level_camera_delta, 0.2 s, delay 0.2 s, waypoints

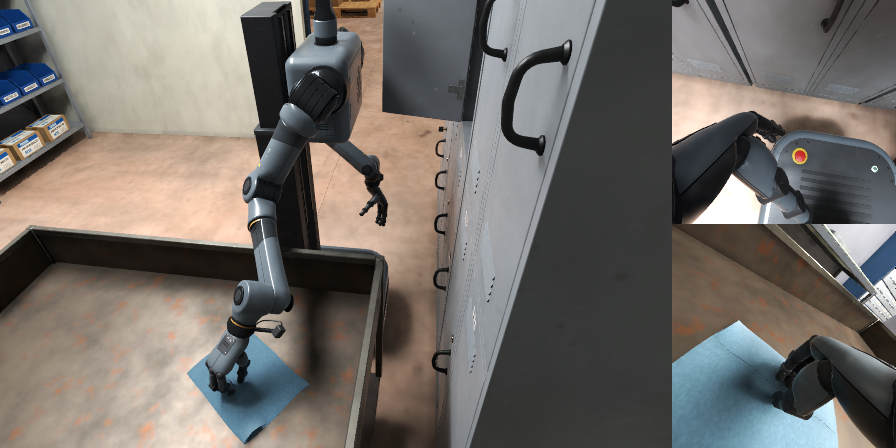R -290 886 544, -2 100 -2, -68 -3 -73, 15, tips 17 31 123, 25 62 125, 6 62 124, -13 40 67. L 91 1059 1383, -43 69 -58, -71 -65 -25, 96, tips 17 13 122, 29 -106 123, 6 -107 125, -18 -107 121. Camera 1501, -4 62 79, 100 6 0

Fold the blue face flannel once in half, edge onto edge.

R500501500500500500499t500500500i500500500m500500500r500500499 L500500500
